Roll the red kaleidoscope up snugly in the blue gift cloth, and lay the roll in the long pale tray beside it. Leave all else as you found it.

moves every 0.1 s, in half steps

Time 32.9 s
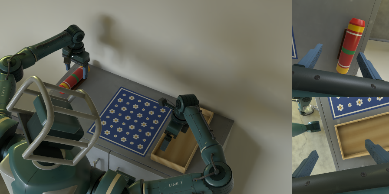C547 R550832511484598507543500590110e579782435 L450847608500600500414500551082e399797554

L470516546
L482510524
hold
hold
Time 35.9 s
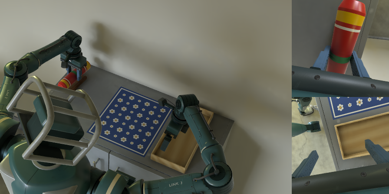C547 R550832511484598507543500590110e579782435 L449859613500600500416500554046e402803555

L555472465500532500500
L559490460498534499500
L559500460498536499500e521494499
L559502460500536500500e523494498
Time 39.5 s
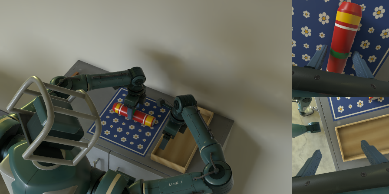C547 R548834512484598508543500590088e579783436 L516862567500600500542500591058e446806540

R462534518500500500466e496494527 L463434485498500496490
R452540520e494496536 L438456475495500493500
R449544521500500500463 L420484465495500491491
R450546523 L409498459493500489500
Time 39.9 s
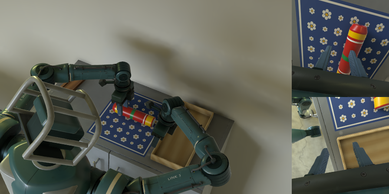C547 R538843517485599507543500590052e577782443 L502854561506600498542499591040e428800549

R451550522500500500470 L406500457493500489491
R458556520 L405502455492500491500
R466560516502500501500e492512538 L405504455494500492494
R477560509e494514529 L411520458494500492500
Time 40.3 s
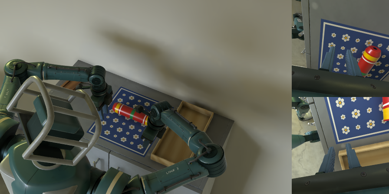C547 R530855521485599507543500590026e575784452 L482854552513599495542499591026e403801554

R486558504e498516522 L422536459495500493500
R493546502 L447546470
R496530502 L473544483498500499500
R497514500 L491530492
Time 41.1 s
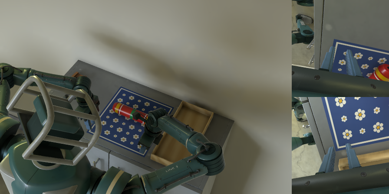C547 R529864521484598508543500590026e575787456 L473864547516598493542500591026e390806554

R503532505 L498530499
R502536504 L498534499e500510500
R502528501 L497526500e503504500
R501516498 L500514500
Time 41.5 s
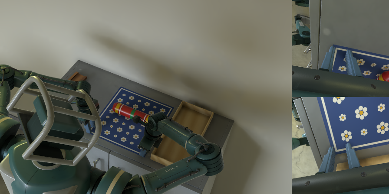C547 R529870522485598508543500590026e575790458 L472870547516598493542500591026e390808554

R500506500500500500493 L500506500500500500493
R502506501 L502502504
R503506505499500502490 L502502507500500500490
R505506507499500502492 L504502508500500500493
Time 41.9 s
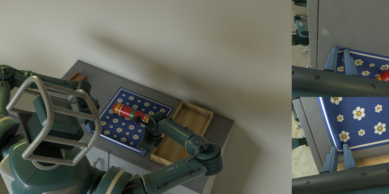C547 R530870523484598508543500590012e575790458 L473870547516598493542500591012e390809554

R505506507498500499493 L504502508500500500493
R505506507498500499494 L504502508499500502494
R505506507 L504502508
R503506505 L503502505500500500495
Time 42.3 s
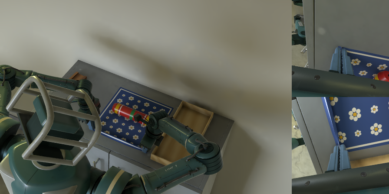C547 R530870524484599507543500590002e575791459 L474870549515599493542500591002e391809554

L502502504
R503506503
R503502503 L502498504
R502488504 L502486504
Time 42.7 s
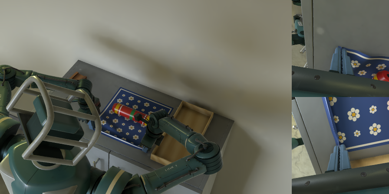C547 R531870525484599507543500590002e575791460 L474870550516598493542500591002e391809554

R502476504 L503472505
R502478504 L502476501
hold
hold
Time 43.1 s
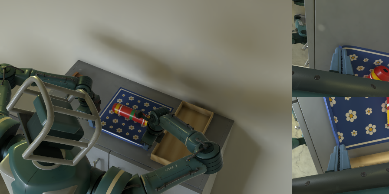C547 R531867525484599507543500590002e575790459 L474866550516598493542500591002e391807554

hold
R503482505e497484497 L504482508
R507460514 L507460516
R512440526 L512440526
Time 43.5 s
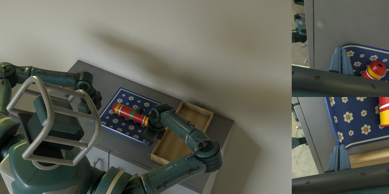C547 R532861527484599507543500590002e574787459 L475861552516598493542500591002e392806554

R516430534 L516430531
R521430543 L521428543e523466501
R525436552 L524436553e531464500
R529448563 L527448561
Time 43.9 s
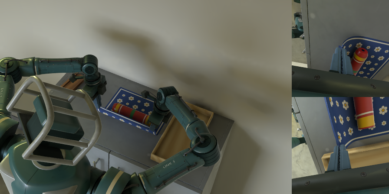C547 R536847537484598507543500590002e571783462 L479847562516599493542500591002e396799554

R532460568 L531460567
R536474573e468500551 L533472574
R537488577e464506556 L536486576
R537508577e460518561 L536504576
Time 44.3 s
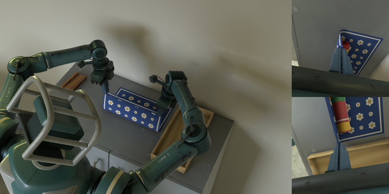C547 R544842552484598507543501590002e565784473 L487841577516598492542501591002e408797554

R537524575 L534524575
R532546565 L529546565
R526562553501502498500 L522560555
R519576534 L515576535
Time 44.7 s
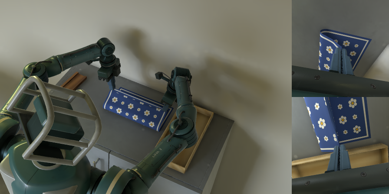C547 R550851565483598507543501590002e556792485 L492851590516598492542501591002e421801552

R510582516 L506582518
R498578496e506528499 L498580496
R491566480 L490568481
R489542473 L488546474e465516508
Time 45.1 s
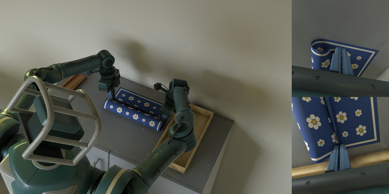C547 R549866564484598507543500590002e557799486 L492866588516598493542500591002e421809552

R489524475500500500516 L489524475500500500516e469506506
R495508488 L495508488e489500504
R500504497
R502500507 L503500505
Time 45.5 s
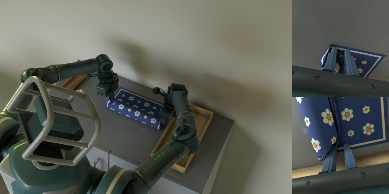C547 R548869561484598507543500590018e559799484 L491868586516598493542500591018e417810553

R504500508 L505500509
hold
hold
R499500502
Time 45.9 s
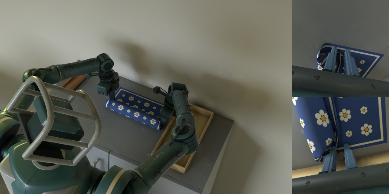C547 R549868562484598507543500590018e558800485 L491868587516598493542500591018e419810553

hold
hold
R514486493 L486486507
R527468486501500498517 L471468513502502501513
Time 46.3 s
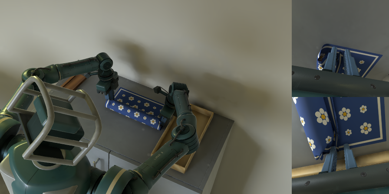C547 R550867562484598507543500590018e559800484 L490867588516599493542500591018e418810553

R531436484504500495500 L470444514512510505500
R527414486506500492536 L480432509521518507518
R544414484513502485500e524442458 L492438501526522509500
R565434481518502476532e529446446 L498454496527524512507
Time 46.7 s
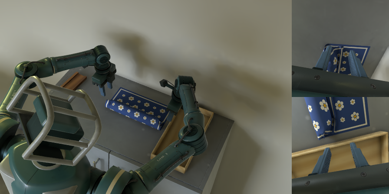C547 R559851558493599514543490590050e564791477 L486854589511599506554489584044e413802554

R579456479521502471500e533460441 L506470489527524512500
R583472480521502471521e531474440 L511480486528524510506
R567482485518502476500e524484452 L514492483528524510500
R547488490513502485500e515490469 L517498483528524510505
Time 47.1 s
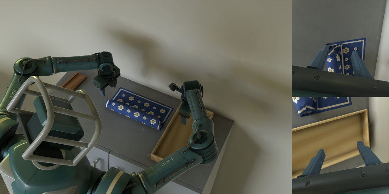C547 R574845554512595528541470586076e570784465 L488851586505597525569478569057e413797553

R525494495506502492500 L520500482528524510500
L520502482527524512506
L520500482527524512500
L519502480528526510506e515482494
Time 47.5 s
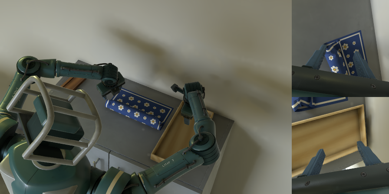C547 R576844554514595529541467585076e571783463 L492851583504590543581472551068e416795552

L519502480528526510500
L521500481528524510505
L522500479526524509500
L522500479528524510506
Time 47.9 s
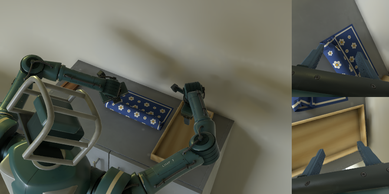C547 R576844554514595529541468585076e571784463 L496851578508580560591470529079e419792551

L522500479528524510500
L522500479528524510505
L521500478527524512500
L522500479527524512506
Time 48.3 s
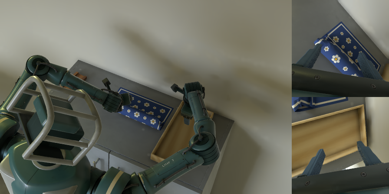C547 R576844554514595529541468585076e571784463 L501851574513567573596473507090e424790549

L523498478528524510500
L523498478528524510505
L525500476528524510500
L525500476528524510506
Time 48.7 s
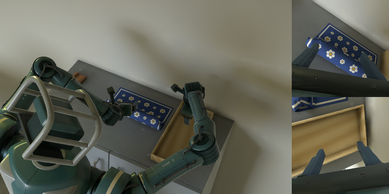C547 R576844554514595529541468585076e571784463 L506851569523552582597481485101e430789547

L523500475528524510500
L522498477528524510505
L523500475526524509500
L523498478526522509500e530492483
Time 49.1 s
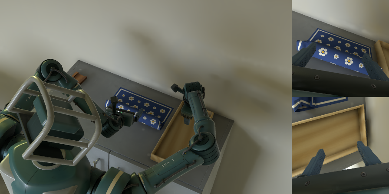C547 R576844554514595529541468585076e571784463 L511851564534538586594493466107e436788544

L518500481522518508500
L513498485515514507500
R500500500 L506500492
hold
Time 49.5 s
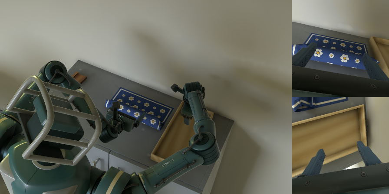C547 R576844554514595529541468585076e571783463 L513851562540531586591500458107e440787542

hold
L509504515500500500500
L517510532
L523518545
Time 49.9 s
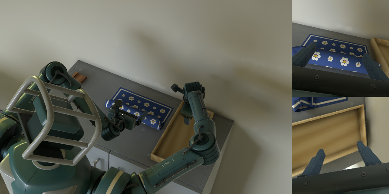C547 R576844554514595529541468585076e571783463 L515852566540531586591500458107e440788542

L523524545
L516530528e499534507
L507530511e493544512
L501524506e496532507
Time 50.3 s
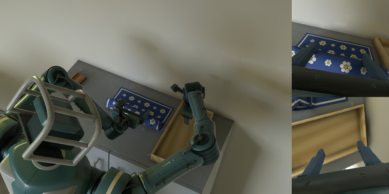C547 R576844554514595529541468585076e571784463 L519857571540530586591500458107e440796543

L502518510500500500503e502514501
L509518518e503512500
L511518530
L514520537
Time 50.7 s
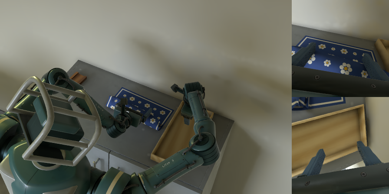C547 R576844554514595529541467585076e571784463 L521858576540529587591502458110e441798543

L515520541e495530506
L514520540e491534508
L510518534e492528506
L506514521
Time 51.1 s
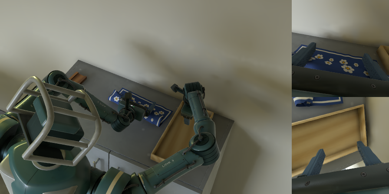C547 R576844554514594530541467585076e571784463 L524859583540527587590505457109e440802544

L500508500497500500500
hold
hold
hold
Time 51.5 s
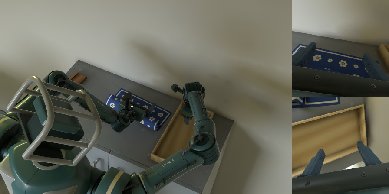C547 R576844554514595529541468585076e571784463 L525858584541527587590503457110e441802544

L500498500
hold
hold
hold
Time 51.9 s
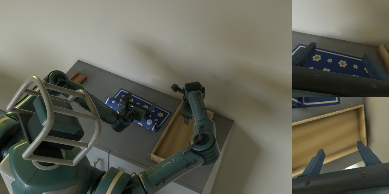C547 R576844554514595529541468585076e571784463 L525858583541527587590503457110e441802544

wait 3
L498496499
L498480496503502500500
L493464489
L479466462504504495500
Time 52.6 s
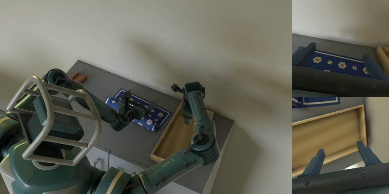C547 R576844554514595529541468585076e571784463 L524854582541526587590503456110e439799544

L467476434506508492500
L458492416508508491500
L455502413508508494500
L463506428507506495500
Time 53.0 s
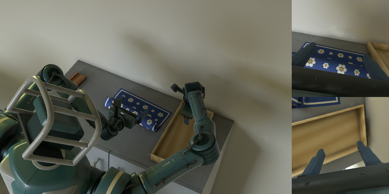C547 R576844554514595529541468585076e571784463 L516851567548520586587501451110e435797546

L474504450504504495500
L488504474503502497500
L495502491
hold
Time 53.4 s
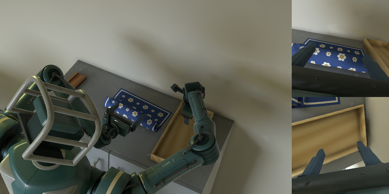C547 R576844554514595529541468585076e571784463 L512852560550517585586500450110e435798546

hold
L509502515
L516506528
L522514536e504502498
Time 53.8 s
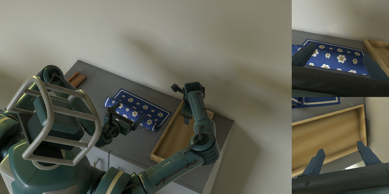C547 R576844554514595529541468585076e571784463 L514852563550517585586500450110e435798546

L522520536
L515524523
L505528509
L502522504
